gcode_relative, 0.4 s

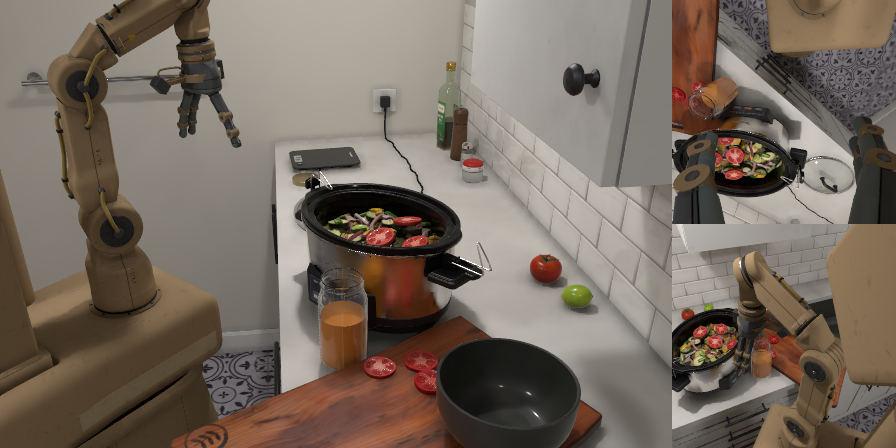R 233 -62 400, 4 -3 -100, 0 100 -3, 106, tips 0 -63 122, 10 62 123, -10 62 123. Camera -425 -892 724, 69 58 -43, 64 -77 -3

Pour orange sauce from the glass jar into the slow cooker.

G91 G1 X16.0 Y-37.7 Z-19.7 A-6.6 B-9.2 C-3.7 S105.9
